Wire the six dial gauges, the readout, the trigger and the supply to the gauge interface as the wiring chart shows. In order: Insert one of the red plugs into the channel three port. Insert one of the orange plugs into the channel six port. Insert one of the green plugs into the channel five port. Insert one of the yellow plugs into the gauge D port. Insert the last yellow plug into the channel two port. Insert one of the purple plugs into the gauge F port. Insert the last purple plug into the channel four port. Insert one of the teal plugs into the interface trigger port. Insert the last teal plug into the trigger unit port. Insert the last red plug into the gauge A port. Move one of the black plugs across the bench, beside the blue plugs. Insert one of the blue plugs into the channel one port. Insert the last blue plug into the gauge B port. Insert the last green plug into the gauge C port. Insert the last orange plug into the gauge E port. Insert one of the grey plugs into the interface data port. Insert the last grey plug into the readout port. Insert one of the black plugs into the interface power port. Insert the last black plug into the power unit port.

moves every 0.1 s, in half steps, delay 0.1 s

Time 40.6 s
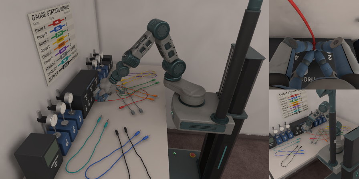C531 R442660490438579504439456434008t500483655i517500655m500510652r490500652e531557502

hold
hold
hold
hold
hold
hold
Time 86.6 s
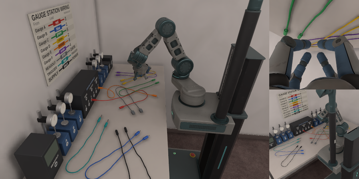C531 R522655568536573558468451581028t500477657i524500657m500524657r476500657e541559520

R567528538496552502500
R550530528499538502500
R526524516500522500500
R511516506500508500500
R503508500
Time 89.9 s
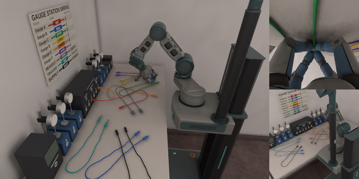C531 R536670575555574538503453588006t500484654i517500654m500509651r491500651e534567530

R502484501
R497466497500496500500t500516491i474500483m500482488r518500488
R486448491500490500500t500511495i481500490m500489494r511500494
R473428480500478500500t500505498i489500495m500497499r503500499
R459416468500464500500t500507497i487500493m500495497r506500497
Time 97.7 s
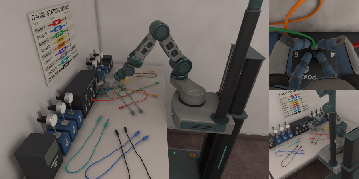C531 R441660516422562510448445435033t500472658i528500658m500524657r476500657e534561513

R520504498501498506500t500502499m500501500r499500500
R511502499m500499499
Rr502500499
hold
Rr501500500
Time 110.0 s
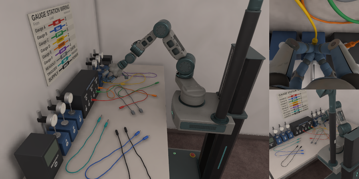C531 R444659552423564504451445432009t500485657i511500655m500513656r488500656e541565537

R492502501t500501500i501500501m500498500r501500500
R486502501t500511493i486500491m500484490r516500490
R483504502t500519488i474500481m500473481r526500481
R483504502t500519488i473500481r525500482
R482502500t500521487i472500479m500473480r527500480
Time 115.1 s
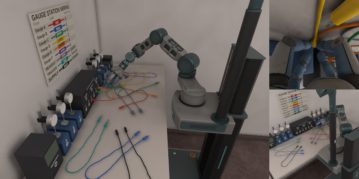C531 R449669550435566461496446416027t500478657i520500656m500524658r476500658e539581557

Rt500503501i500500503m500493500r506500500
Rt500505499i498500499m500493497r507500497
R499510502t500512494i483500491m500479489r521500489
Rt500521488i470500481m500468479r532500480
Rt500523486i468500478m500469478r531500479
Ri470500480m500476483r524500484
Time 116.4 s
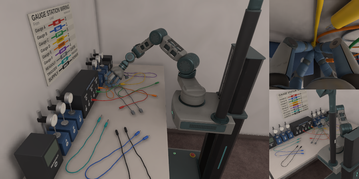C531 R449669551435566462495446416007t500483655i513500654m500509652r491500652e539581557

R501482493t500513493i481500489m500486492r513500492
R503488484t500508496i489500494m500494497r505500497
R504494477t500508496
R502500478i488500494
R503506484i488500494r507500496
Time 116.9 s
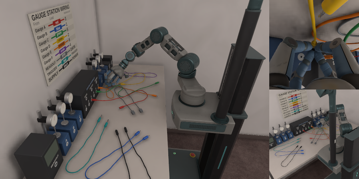C531 R449666547435566462495446416009t500482656i514500654m500510653r490500653e540578554

R501508493
R500506497
R500504500
R500502500
hold
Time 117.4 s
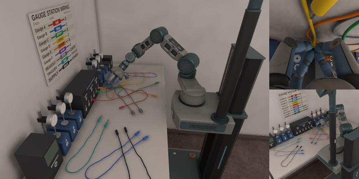C531 R449668546435566462495446416009t500482656i514500655m500510653r490500653e539579554

hold
hold
Rt500508497i490500495m500495497r505500497
Rt500502499i498500499m500503501r497500501
Rt500495501i508500502m500512504r488500504
Rt500493501i511500502m500515504r485500504
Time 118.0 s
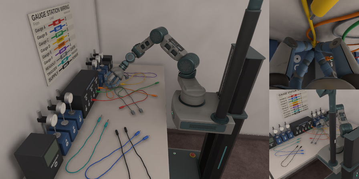C531 R449668546435566462495446416011t500481656i515500655m500512654r488500653e539579554

Rt500493501i511500502
Ri508500502
Rt500499501i503500501
Ri500500501
R500498500t500501500i499500500
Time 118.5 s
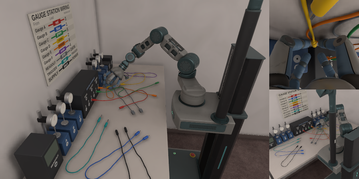C531 R449668546435566462495446416032t500474658i526500658m500525657r474500657e539579554

R500494500
R503484500501502498500
R506474502504508495500
R507472504505510494500
R509480502504512493500
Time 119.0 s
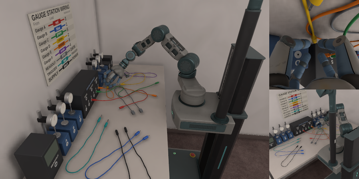C531 R451663546435568466490448415032t500475657i526500658m500526657r474500657e542574551

R507490504504510493500
hold
hold
hold
hold
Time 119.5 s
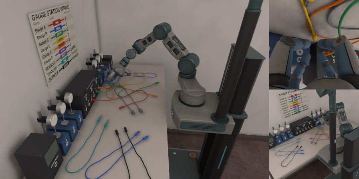C531 R451662547436571470485450415032t500475657i526500658m500526657r474500657e543571549

R498508499500494500500t500502499i496500498m500497499r502500499
R498518499500486500500t500507497i488500495m500489496r510500496
R497528500500482500500t500503499i495500499m500496499r504500499
R499530502500482500500t500507497i489500495m500489495r511500495
R500524500t500496502i505500502m500504502r495500502
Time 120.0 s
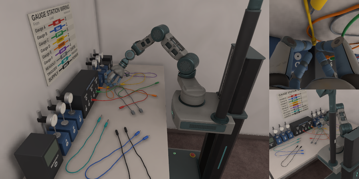C531 R451667547440571464493450413021t500479656i518500655m500519655r480500655e541575552

R500514500500496500500t500496502i506500503m500505503r496500503
R500506500i509500505r494500504
Ri507500503
Rt500497502
Rt500497502i506500502m500501500
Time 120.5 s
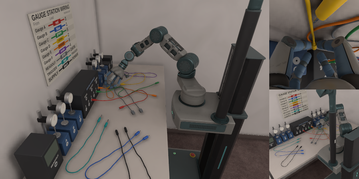C531 R451669546441571462496450413026t500478657i522500657m500523658r476500658e539578554

Rt500496502
Ri506500502
hold
Rt500499501i502500502m500497500r503500500
Rt500507501i493500501m500491500r509500500
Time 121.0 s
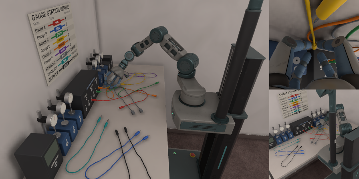C531 R451669547441571462496450413026t500478657i522500657m500523658r477500658e539578554

Rt500503499i496500499m500495498r505500498
Rt500506497i491500496m500492496r509500496
Rt500507497i490500496m500492497r508500497
Rm500493498r507500498
Rm500496499
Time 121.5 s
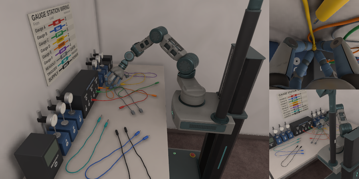C531 R451669547441571462496450413012t500481657i519500657m500513655r488500655e538578554

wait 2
Rt500509496i488500494m500495497r505500497
Rt500516492i476500487m500484491r516500491
Rt500524485i465500476m500473481r526500480
R500498500t500526484i463500474m500472479r527500479
R500494500t500520488i470500481m500480486r520500486
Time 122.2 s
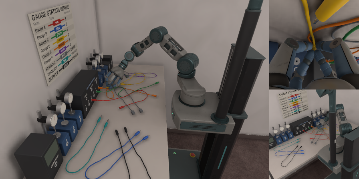C531 R451669547441571462496450413007t500483657i518500657m500509653r492500653e539578554

R503492503t500514493i478500488m500488493r512500493
R511492506t500511494i482500490m500492495r508500495
R515490510
R518482512500502500500m500491495
R517476511501504498500
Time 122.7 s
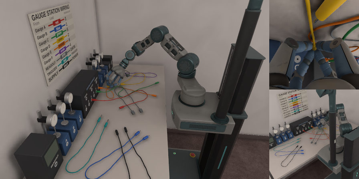C531 R454667548441571462496450413008t500482657i518500657m500510654r491500654e542576554

R512472507501516496500
R507470504501530496500
R501472498502546494500t500514493i479500489m500489493r511500493
R497480497502560491500t500516492i476500486m500485491r515500491
R491488498503562490500t500518490i472500483m500482488r518500488
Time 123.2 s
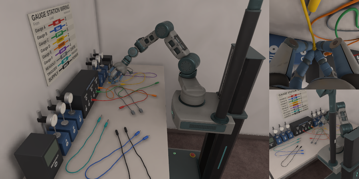C531 R456660550436573476476451416008t500482657i518500657m500510654r491500654e547567547

R486492499502554491500t500521489i469500481m500479486r521500486
R476498501501540493500t500523487i466500477m500476483r524500483
R470504501501524496500t500525485i463500474m500473480r526500480
R475508502501512498500t500522487i466500477m500476483r523500483
R482506503t500520489i469500480m500480486r520500486
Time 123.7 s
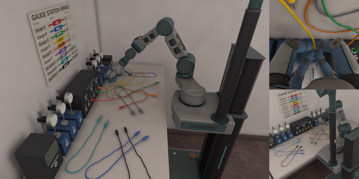C531 R451659551437578503441455433006t500483657i518500657m500509653r492500653e544561535

Rt500514493i477500487m500487492r513500492
R497502500t500511495i482500490m500492495r508500495
hold
Ri481500490m500491495
hold
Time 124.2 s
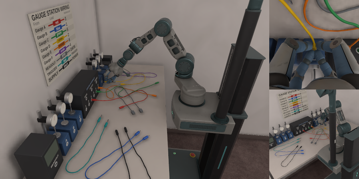C531 R449660551437578505439455434008t500483657i519500657m500510654r491500654e542562534

R497502500502502504500e507504498
R494502501501504508500
R494502501501506508500
R493504499501504506500
R490504500500502503500
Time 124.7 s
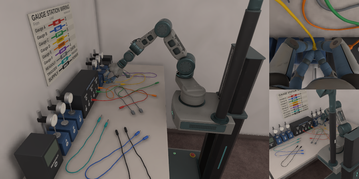C531 R448660551434575507440453436008t500483657i519500657m500510654r491500654e542563534

R489500501
R489498501
R490500500
R492500501t500515492i477500487m500487492r513500492
Rt500517491i474500485m500483490r516500490
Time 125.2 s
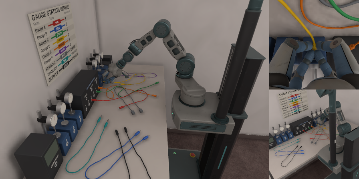C531 R446661552433574508439452436008t500483657i519500657m500510654r491500654e541564534

Rt500519489i470500482m500480487r520500487
Rt500521488i467500479m500477484r522500484
R493500499500500503500t500524485i463500474m500473480r527500480
R496500499501500508500r526500480
R496500499501500514500
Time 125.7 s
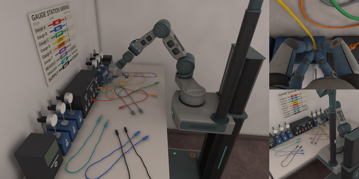C531 R445661552432573508441451436006t500484656i518500657m500509653r492500653e541564534

R498500499503500515500t500522488i466501477m500476483r523500483
R496500499503500513500t500518490i471501482m500481487r518500487
R490500500t500520489i468501479m500478485r522500485
R484498500t500523487i464501476m500475482r525500482
R479498501500500503500t500524486i463501474m500474480r526500480
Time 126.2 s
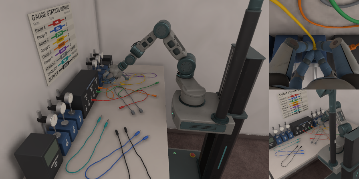C531 R445661552427567509444448436006t500483656i518500657m500509653r492500653e541565535

R474496500i463501474
R472496500t500524485
R469496500
hold
hold
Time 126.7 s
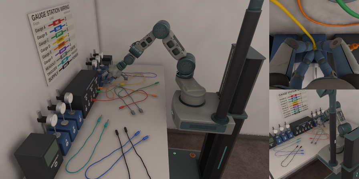C531 R443661552427568509444448436006t500484656i518500657m500509653r492500653e539565535

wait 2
R483498499t500512494i480500489m500486491r514500491
R486500499t500501500i501500500m500501500r500500499
R493500499t500498500i502500500m500502500r498500500
R501500498t500496500i503500500m500504500r496500500
R510498498i503500500
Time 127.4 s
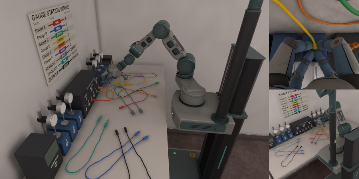C531 R443660552426566509445447436012t500480657i521500658m500512654r488500654e540565535

R517492496
R527480499i501500500
R543472502t500500499
R563472508498500496500t500499500m500505501r495500501
R584480515499500492500m500507503r492500503
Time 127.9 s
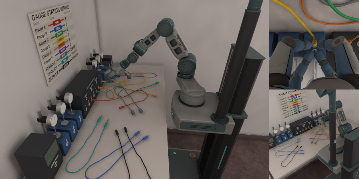C531 R453655552426567509444447436017t500478656i523500658m500515654r486500654e549560534

R597498521499500489500t500498501m500508503r492500503
R602516525499500486500r494500503
R583532522497500487500
R560538516499500492500m500502501r497500501
R532532508499500494500
